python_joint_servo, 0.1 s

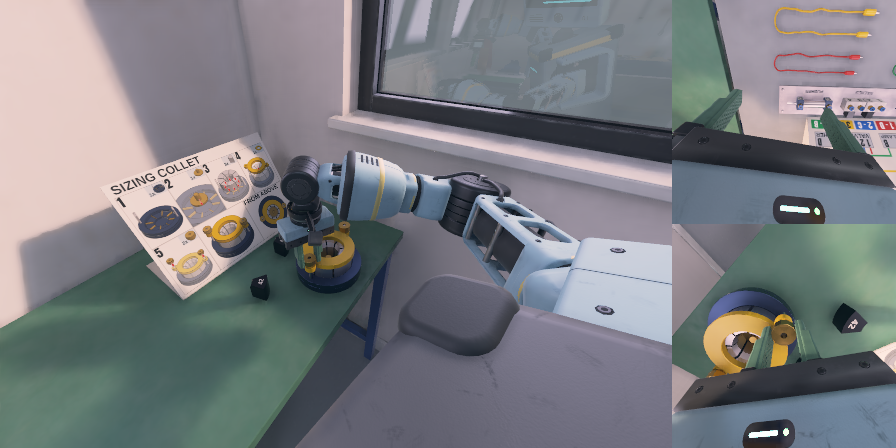R joints 91 54 -67 99 78 -96 56, 509 -323 99, 0 0 -100, 25 97 0, 31. L joints 16 114 10 86 114 -93 0, 408 581 307, 0 0 -100, 0 100 0, 110. Torso joints 437. Base. Head -45 38. Camera 158 -61 541, 56 -56 -62, -71 -71 0
right.servo_j([1.582, 0.941, -1.169, 1.726, 1.357, -1.682, 0.976])
right.gripper.move(0.031)
left.servo_j([0.277, 1.988, 0.166, 1.502, 1.981, -1.623, 0.005])
left.gripper.move(0.110)
torso.move(0.437)
base.move(0.000, 0.000, 0.000)
head.move(-0.785, 0.663)

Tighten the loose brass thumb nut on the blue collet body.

right.servo_j([1.560, 0.940, -1.138, 1.733, 1.346, -1.696, 1.463])
right.gripper.move(0.000)
left.servo_j([0.283, 1.987, 0.165, 1.503, 1.981, -1.626, 0.005])
